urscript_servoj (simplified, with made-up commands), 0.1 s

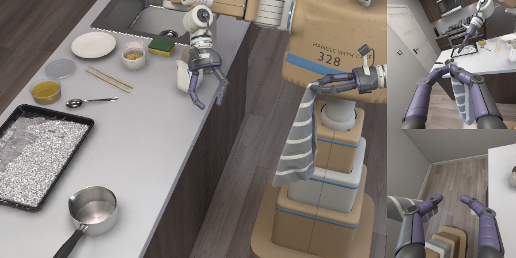R joints 125 74 -88 115 -68 8 -129, 465 -341 1240, 69 37 -62, 15 -92 -37, 34, tips 0 -26 146, 0 25 146. L joints 78 9 -28 101 -72 -12 160, 428 -73 1337, 27 -94 -20, -93 -20 -31, 0, tips 0 4 147, 0 -9 146. Torso joints 554. Camera 1513 -12 2239, -66 -24 -71, -32 95 -2
right: servoj([2.1785, 1.2967, -1.5285, 2.0154, -1.1827, 0.1463, -2.2592])
right: rq_move(187)
right: set_thumb([0.000, -0.026, 0.146])
right: set_index([0.000, 0.025, 0.146])
left: servoj([1.3569, 0.1574, -0.4852, 1.7547, -1.2530, -0.2177, 2.7977])
left: rq_move(255)
left: set_thumb([0.000, 0.004, 0.147])
left: set_index([0.000, -0.009, 0.146])
set_torso([0.554])

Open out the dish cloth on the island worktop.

right: servoj([2.1484, 1.3200, -1.5291, 2.0558, -1.1462, 0.1433, -2.0941])
right: rq_move(186)
left: servoj([1.4082, 0.1790, -0.5363, 1.7299, -1.2580, -0.1985, 2.7741])
left: set_thumb([0.000, -0.030, 0.122])
left: set_index([0.000, 0.035, 0.113])
set_torso([0.553])
